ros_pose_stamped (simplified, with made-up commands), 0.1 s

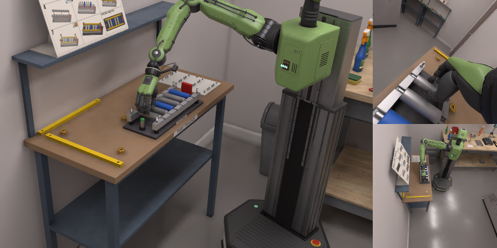R 501 -391 75, 2 7 -100, 93 36 5, 33, tips 15 22 124, 21 71 126, 4 70 125, -12 71 122. Base. Camera 1614 892 964, -63 -60 -49, -71 70 5
pose: {position: {x: 0.5005, y: -0.3909, z: 0.0748}, orientation: {x: -0.563, y: -0.826, z: -0.033, w: 0.009}}
gripper: {position: 0.0333}
thumb: {thumb_x: 0.0152, thumb_y: 0.0223, thumb_z: 0.1242}
index: {index_x: 0.0214, index_y: 0.0706, index_z: 0.1257}
middle: {middle_x: 0.0043, middle_y: 0.0705, middle_z: 0.1254}
ring: {ring_x: -0.0123, ring_y: 0.0712, ring_z: 0.1217}
base: {forward: 0.0000, left: 0.0000, turn_left: 0.000}

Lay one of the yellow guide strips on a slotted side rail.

pose: {position: {x: 0.5033, y: -0.4122, z: 0.0989}, orientation: {x: -0.550, y: -0.830, z: -0.089, w: 0.019}}
gripper: {position: 0.0327}
thumb: {thumb_x: 0.0152, thumb_y: 0.0233, thumb_z: 0.1242}
index: {index_x: 0.0220, index_y: 0.0704, index_z: 0.1257}
middle: {middle_x: 0.0043, middle_y: 0.0706, middle_z: 0.1253}
ring: {ring_x: -0.0121, ring_y: 0.0711, ring_z: 0.1217}
